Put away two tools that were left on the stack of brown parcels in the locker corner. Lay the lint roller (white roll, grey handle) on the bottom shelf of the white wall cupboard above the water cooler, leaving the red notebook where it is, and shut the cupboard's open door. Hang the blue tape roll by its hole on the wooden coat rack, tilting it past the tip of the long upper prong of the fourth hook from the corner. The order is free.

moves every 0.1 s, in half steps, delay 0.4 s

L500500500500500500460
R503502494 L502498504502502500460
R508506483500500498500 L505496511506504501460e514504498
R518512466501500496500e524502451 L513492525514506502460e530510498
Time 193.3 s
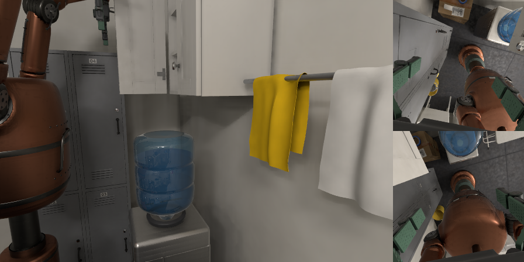C511 R404437495500600500533500406138e371415426 L376437582500600500533500406138e332415517

R528516448e541508426 L523488538521510504465e544514497
R544522428503500494500e563518404 L530484551529514505500e552518496
R558528410503500492500e573528388 L536480562537518506500
R562534400505500489500e568536381 L539478572541520507500
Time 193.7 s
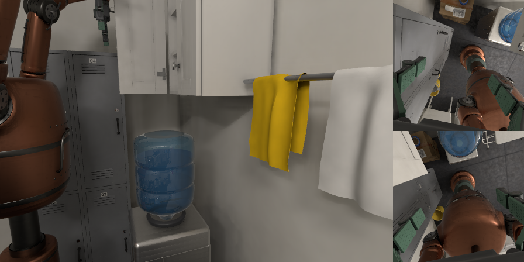C511 R405438494501600500533500406138e371415424 L376437583500600502532502405120e333415518

R562536396505500489500e548538383 L538476576541520507500e542518497
R560536396505500489500e529536390 L538476578543520507500e545522492
R558536398503500490500e518536397 L540478578543520507500e539520487
R562536400503500490500e514540402 L542478577543520507500e529514486
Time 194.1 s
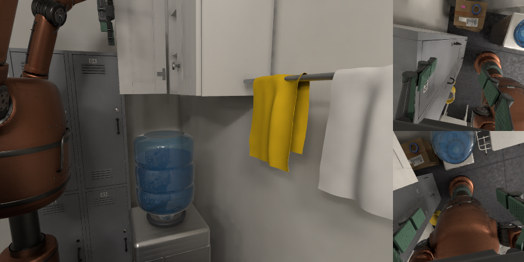C511 R414444479506600502533500406138e384419403 L382434595498597523521523405089e342418518

R564534397503500490500e510542404 L544478577543520507500e534518482
R564534395503500490500 L542478577543520507500e536520478
R562536394503500490500 L540476578543522507500
R560536396503500488500 L538476576543522507500
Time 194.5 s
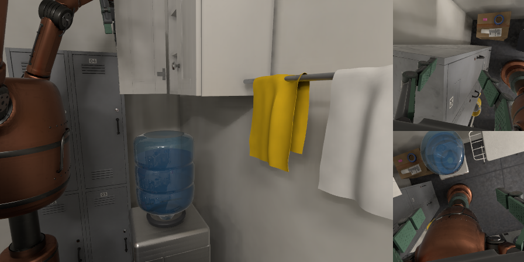C511 R424449463512599505533501406138e387424388 L388430607497590544510544411089e348421517

R560536398503502488500 L538476576543522507500
R558536398503500488500 L540476576543520505500
R560538398501500490500e495560428 L540478576543520505500
R560538398501500490500e492560433 L541478576543520505500
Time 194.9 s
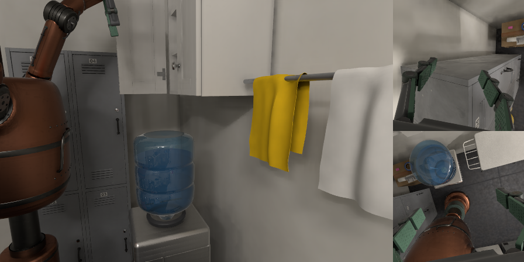C511 R436456444518598508534501406138e389433371 L396426621501575566496566425089e354424515

R561536402503502490500e491558441 L540478576545522507500
R556530411503502490500 L540476576545522507500
R549528421501500490500 L538476576543522507500
R537522439501500492500 L540476576543522505500e489490526
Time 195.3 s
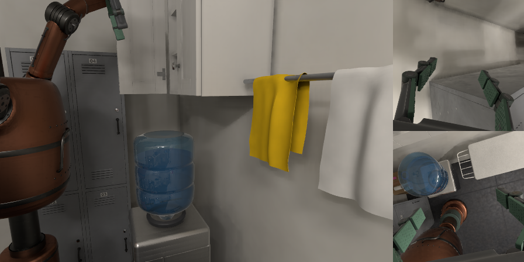C511 R446463425525596510534501406138e390444356 L403422634507557582485582445089e357426514

R527518456 L541478576543522505500e484486534
R515510476 L543478575543522505500e479484545
R507504489 L542480577541522507500e477482559
L537480572539520505500e472482568
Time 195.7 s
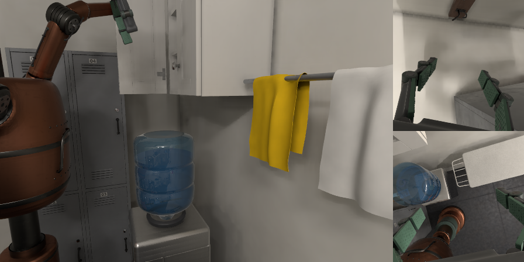C511 R456468409530595511534501406138e388454346 L410417648517534593475592471089e357426514

L532482563537518506500
L526484547529514503500
L520486532520512502500
L512490519512508501500
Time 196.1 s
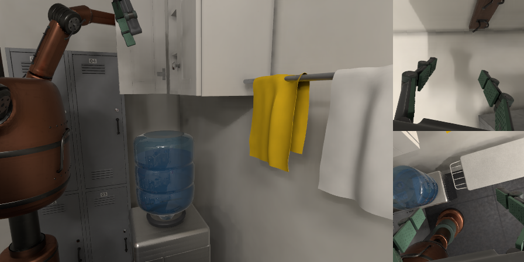C511 R459470405532594512534501406138e388458343 L418413661528511595469595498089e355424522

L505494507
hold
hold
hold
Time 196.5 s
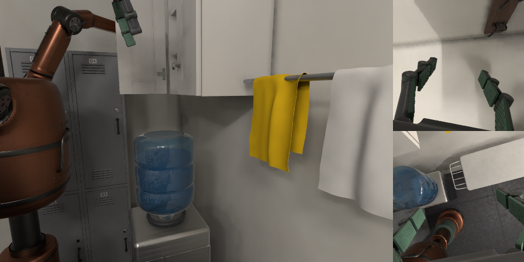C511 R459470405532594511533500406138e388458343 L423411670535496594467593516089e351422533

hold
hold
hold
L498500502
hold
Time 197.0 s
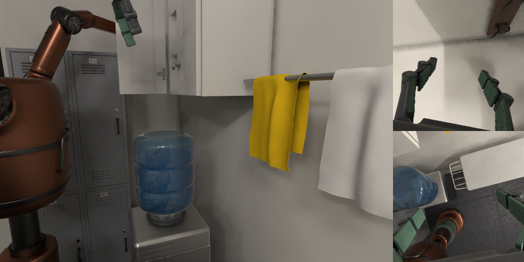C511 R459470405532594511533500406138e388458343 L423410670536495593467593518089e350422535

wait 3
L497496504504498501500
L488484514510496503500
L477466527519492504500
L465448541529490507500
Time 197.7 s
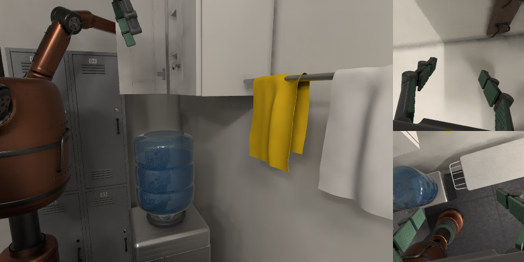C511 R459470405532594511533500406138e388458343 L423410671536495593467593518089e349422536

L457428548540488511500e531522526
L453412546553486518500
L462398535561488525500e551536534
L478392517568490532500e553542538
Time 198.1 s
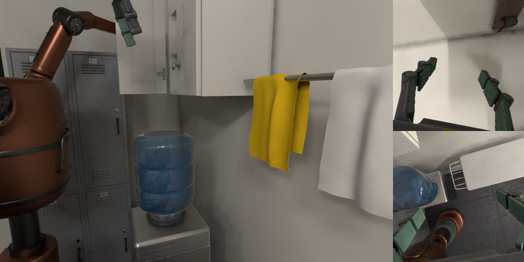C511 R459470404532594512533500406138e388458343 L420407673534488593465591524089e351422536

L503392496574494541500e558550543
L535408474577500553500e562558545
L571434453577506567500e564566549
L607476438574510580500e563572551
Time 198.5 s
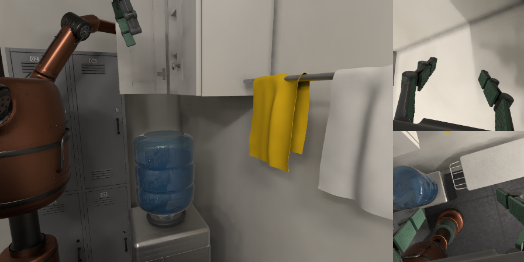C511 R459470405532594512533500406138e388458343 L413391681530463588452574547089e357427542

L641528430568516590500e559578551
L659588432557518602500e557582551
L660646440544518611500e551582552
L643698454532516617500e544584549
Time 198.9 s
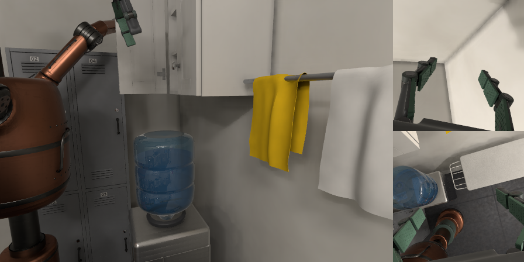C511 R459470405532594512533500406138e388458343 L420375677548441564435525572089e366435550

L615738470521512618500e538582548
L579760486512506617500e534582544
L538766499504500614500e527578541
L501754506497494609500e521572538
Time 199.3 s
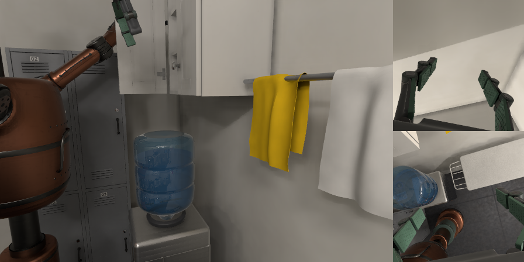C511 R459470405532594512533500406138e388458343 L447392665585467540449460576089e376449559

L469732510494488601500e516566534
L449700510493484590500e512558531
L439666510493482577500e509550525
L438630508494484563500
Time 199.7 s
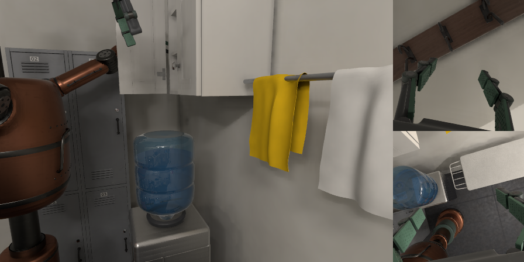C511 R459470405532594512533500406138e388458343 L461438662588530537492433574089e383464566

L446594505496486549500
L460560503496490533500
L476532501498494518500
hold
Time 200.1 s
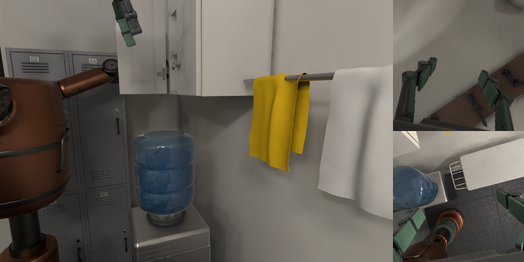C511 R459470405532594511533500406138e388458343 L452473664555572543520439577089e386476571

hold
hold
hold
hold
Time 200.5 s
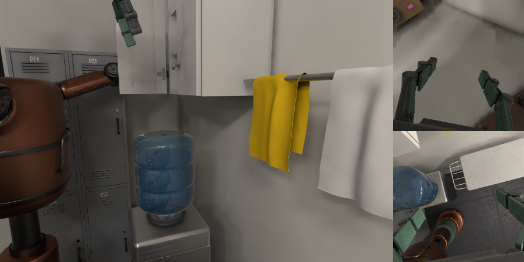C511 R459470405532594511533500406138e388458343 L446484665538581544526445579089e387481573

L500498498
L500496498
hold
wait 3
R500504500 L498504500
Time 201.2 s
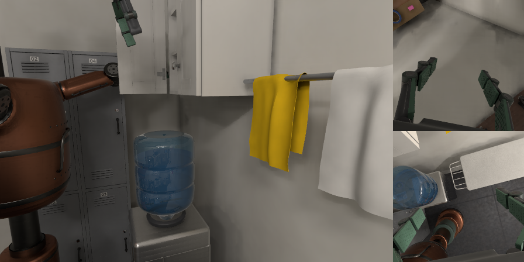C511 R459470405532594511533500406138e388458343 L446484665538582544527445579089e387481573

R502512498e510524499 L498514500e499518506
R502524498e516542500 L500526500e497532508
R502538498e520558500 L500538500e497544508
R502546500e516564498 L502548500e499552506
R500558500e516570496 L500558500e502564504
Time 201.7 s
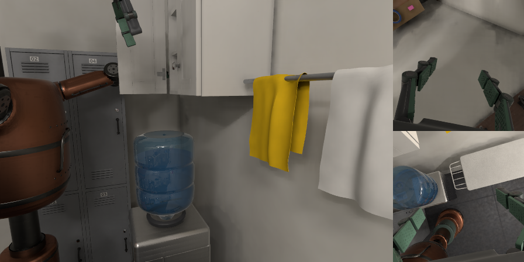C511 R459471405532594511533500406138e388458343 L445484665538582544526445579089e387481573

R498562500e513572494 L498564500e504570503
R498558500e512566497 L498558500e502564504
R500552500e510560499 L498552500e500556504
R500550500e508558501 L500550500e499552504
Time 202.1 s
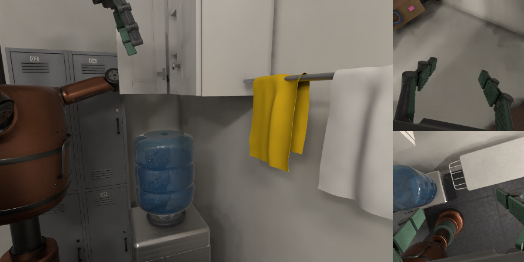C511 R460478404532594512533500406138e391467343 L446491665538582544527445579089e387488574

R498554500e508562499 L500556500e500558504
R498556502e510564499 L498556500e500558504
R500556500e510564499 L498556500e500558504
R500554500e510562501 L500552500e500556504
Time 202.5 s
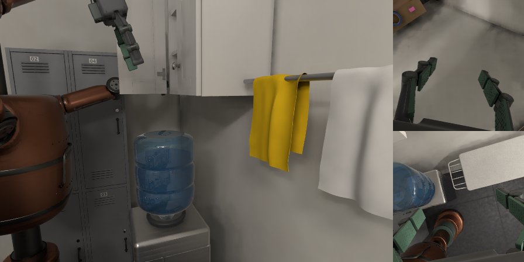C511 R460488404532594511533500406138e393479342 L446502665538582544527445579089e388500575

R500552500e508560501 L500552500e500556504
R498552500e510560501 L498552500e500556504
R500552500e510562501 L498552500e502556504
R500552500e510562501 L498552500e502554504
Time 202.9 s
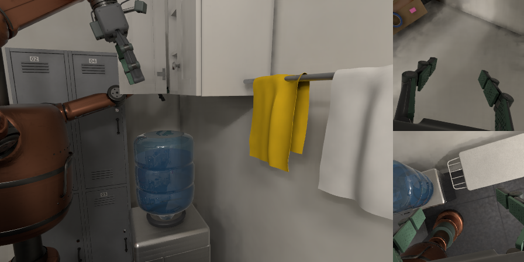C511 R460498404532594511533500406138e394490342 L446512665538582544527445579089e388511575

R500552500e510562501 L500552500e502556504
R500554500e510562501 L500554500e504558503
R500554500e512562501 L500554500e504558503
R498550500e512560501 L500552500e504556503
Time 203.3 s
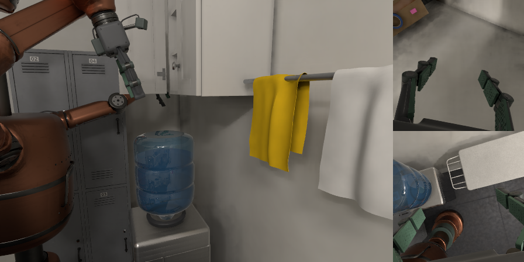C511 R460508404532594512533500406138e396501343 L446521665538582544526445579089e388521576

R498548500e512560503 L500548500e504554503
R498544500e515560504 L498544500e503550506
R500538500e517556508 L498538498e501544506
R500528500e511542505 L498528498e500532504
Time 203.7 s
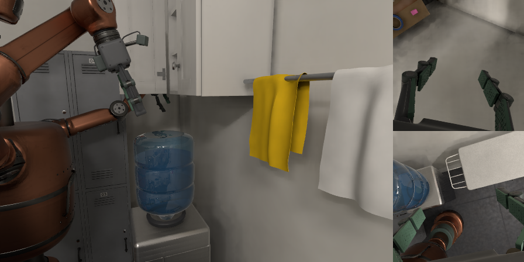C511 R460518404532594512533500406138e398512343 L446531665538582544527445579089e389532576

Re504524501 Le500518504
hold
hold
hold
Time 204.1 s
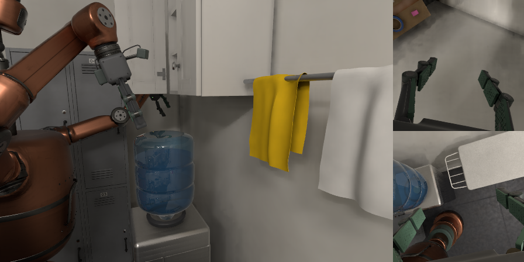C511 R460525405532594512533500406138e400523344 L446539665538582544526445579089e390541577

hold
R500502500
hold
R498504500 L498502500
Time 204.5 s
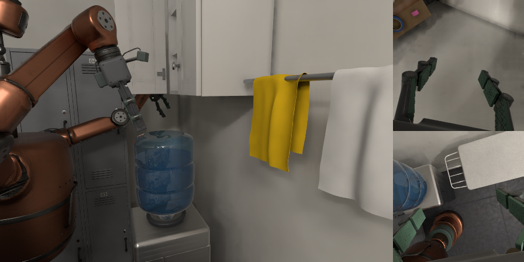C511 R460526404532594512533500406138e401526344 L445540665538582544526445579089e390543577

R498510500e500512498 L498512500e500512502
R500522500e502524500 L500524500e502526504
R502536500e502538500 L502538500e505540505
R502546500e504548500 L502546502e505550505
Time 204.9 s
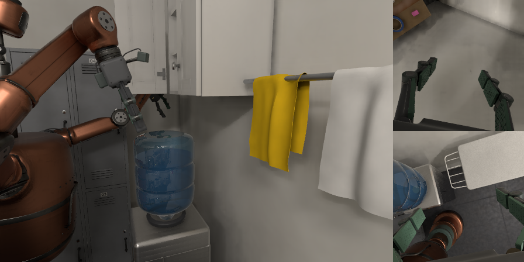C511 R460527404532594511533500406138e401526344 L446540665538582544527445579089e390543577

R500556500e502554498 L502556500e509562505
R500564500e497558494 L500564500500500500500e513572504
R500566502e497558494 L500568500e514576502
R500562502e500556496 L500562500e513568504
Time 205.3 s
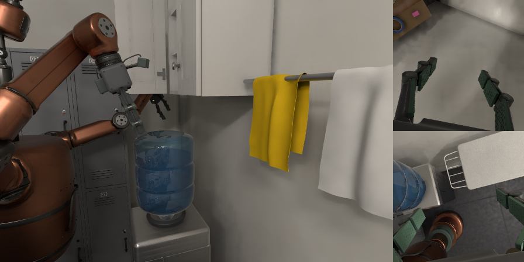C511 R460531404532594511533500406138e401529344 L446545665538582544527445579089e390548577

R500554500e502554498 L500556500e511562505
R500552500e502552500 L500552500e511558505
R500552500e504552500 L498554500e511558505
R500550500e504550500 L500552500e510556503
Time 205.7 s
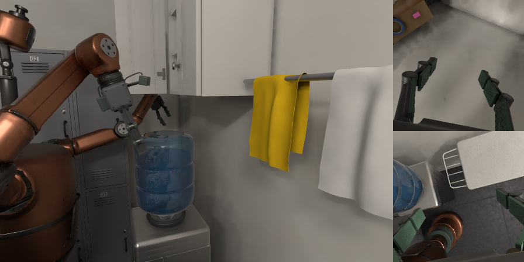C511 R460543405532594511533500406138e401539343 L446556665538582544527445579089e392560578

R500546500e504546500 L500548500500500502500e510552503
R500542500e504544501 L500542500e511546505
R500546500e504546501 L500544500e511550505
R500548500e502548500 L500548500e513556504
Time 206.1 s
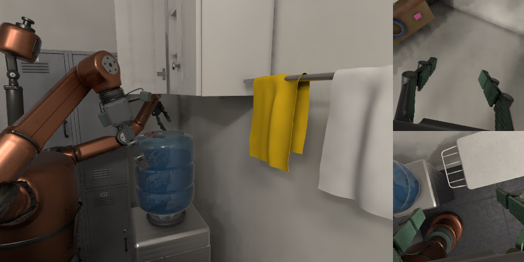C511 R460552405532594511533500406138e401549343 L446566665538582544527445579089e394572579

R500552500e502548498 L500552500e515560504
R500544500e504544500 L500544500e514552502
R498542500e502542500 L498542500e514550502
R498542500e502544502 L498542500e515550504
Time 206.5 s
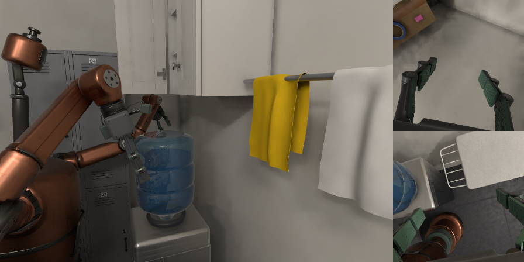C511 R460561405532594511533500406138e402557343 L446575665537582544527445579089e397581579

R498550500e502550500 L498550500e517558504
R500550500e504552500 L500552500e517560504
R500548500e504548500 L500548500e517556504
R498544498e502546500 L498544498e517552504
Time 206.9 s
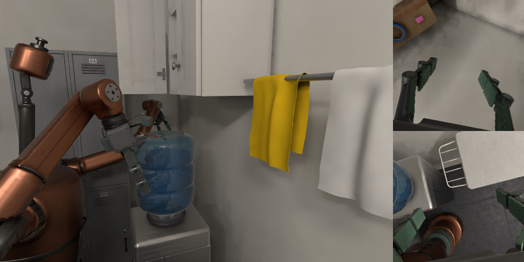C511 R460569405532594511533500406138e402566342 L446583665537582544527445579089e399591580

R496540499e502546502 L496538499e517546504
R496530499e506542503 L496530499e515538504
R496518499e504528503 Le508522503
L496504500500500498500
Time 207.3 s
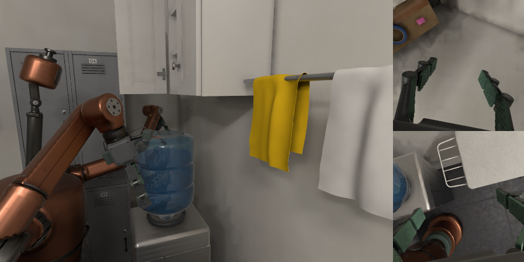C511 R460578405532594511533500406138e403575342 L446592665537582544527445579089e402602581

hold
L496500500
hold
R502502502500500500500
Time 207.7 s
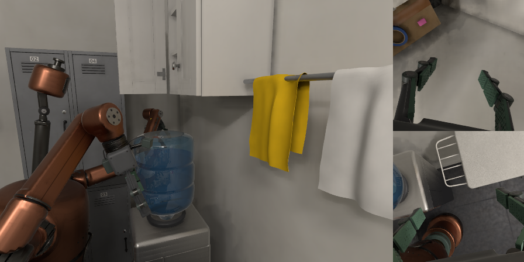C511 R460583404532594512533500406138e403582343 L446596665537582544527445579089e405609581

R500500500
L498504496500500502466
L499514492500502504500
L498532486503504510500e516522480
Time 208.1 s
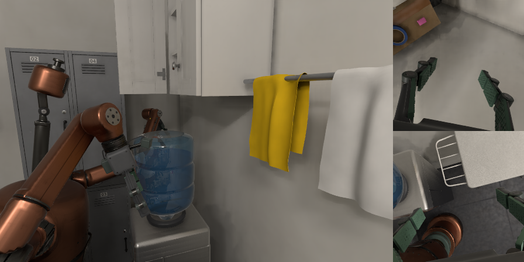C511 R460583404532594511533500406138e403582343 L446596665538582544527445579089e405609581

L499552478504506516500e524538465
L498574470507510521500e534548449
L495594462508512529500e536562435
L494610454508516533500e539570423
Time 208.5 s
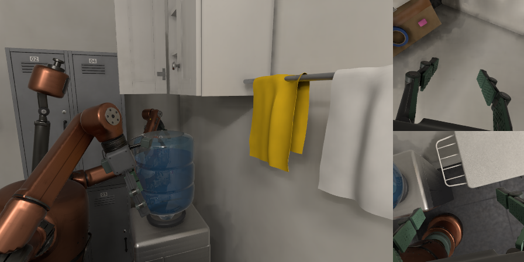C511 R460583404532594512533500406138e403582343 L445598664537582544528445579079e405610581

L490616449509516537500e536574413
L489620447511516537500e533572405
L490618449511516537500e523576407
L490618449511516537500e510588420
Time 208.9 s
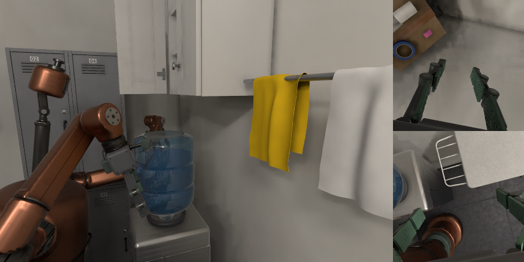C511 R460583404532594512533500406138e403582343 L445611659529584545540446574055e410618573

L488618449509516539500
L492620449509516539500
L494620448509516537500
L494618448510516535500
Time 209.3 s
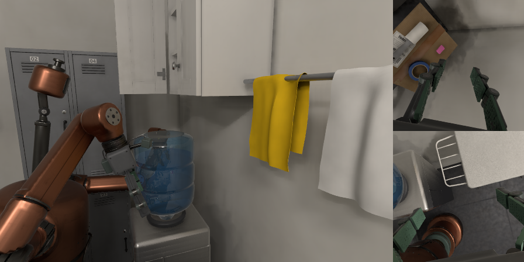C511 R460583404532594512533500406138e403582343 L443632649516586548559452566055e416632557

R498500500 L490618451510516535500
L488620451508516535500
L490618451509516537500
L492616451508516535500
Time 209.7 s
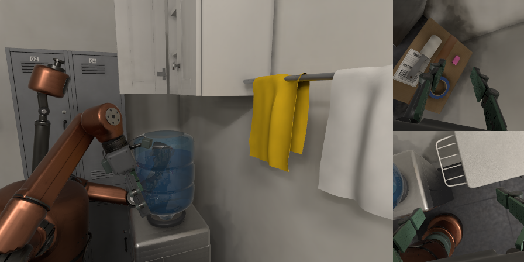C511 R460583404532594512533500406138e403582343 L442654640501585553575464556055e415651545

L500494500500500500500
hold
hold
hold
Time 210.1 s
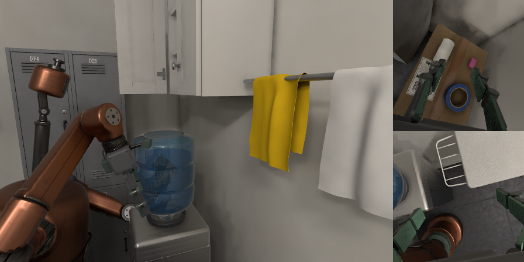C511 R460583405532594511534500406138e403582342 L440671634491581557584475549055e409668536

hold
hold
L500502500502500500500
L499512504504500503500
L497530506509502511500e479538509
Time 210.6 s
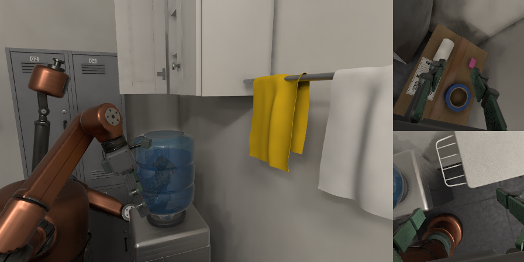C511 R459583404532594512533500406138e403582342 L440670633491582557584475548055e409668536

L495548509512504519500e465560514
L493566509517504524500e452578518
L491582507520506528500e442586517
L488596501520510530500e431592514
L485604496518512530500e425590511
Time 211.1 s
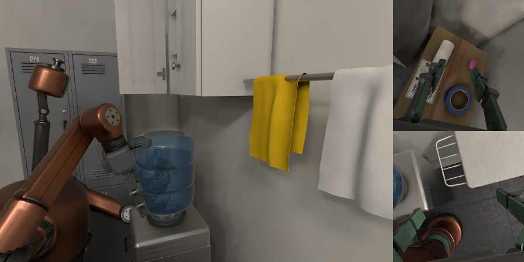C511 R460583404532594512533500406138e403582342 L440673634488579560585477547055e408670536

L483606492516512528500e424582507
L482598488513512527500e430568505
L484580488511510521500e442552503
L489554489506508513500e458536501
